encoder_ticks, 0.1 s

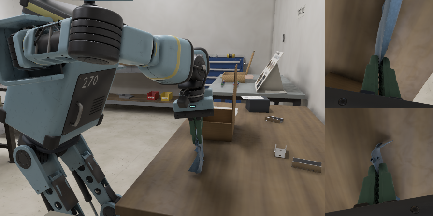R joints 120 31 -108 103 87 -72 -25, 505 -128 107, 11 1 -99, -99 -13 -11, 3. L joints 103 18 -87 98 -106 90 -4, 484 32 107, 11 1 -99, -99 -12 -11, 4. Torso joints 435. Base. Camera 633 -866 378, -29 93 -23, 95 30 -1
3417,2402,815,3215,3034,1234,1760,3,3219,2256,1060,3164,839,3076,2004,4,435,0,0,2048

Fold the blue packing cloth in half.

3436,2393,832,3198,3044,1215,1778,3,3246,2258,1071,3140,848,3083,1947,3,435,0,0,2048
